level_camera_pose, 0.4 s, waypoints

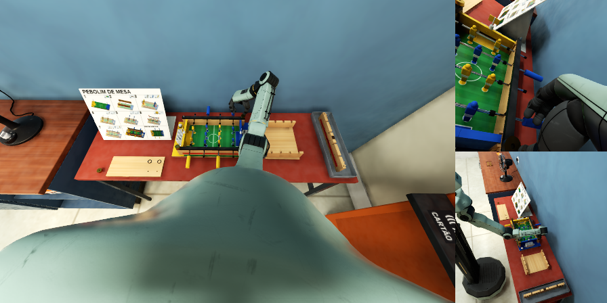R 69 696 642, 0 100 1, -92 0 38, 43, tips 15 23 149, 31 86 150, 8 85 150, -13 48 79. Base. Head 10 62. Camera 807, 0 88 47, 100 0 0
R517674410500600501408500538043t500500500i500500500m500500500r500500500 B500500500 E500500

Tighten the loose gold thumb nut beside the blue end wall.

R518674409500600500408500538044t508499501
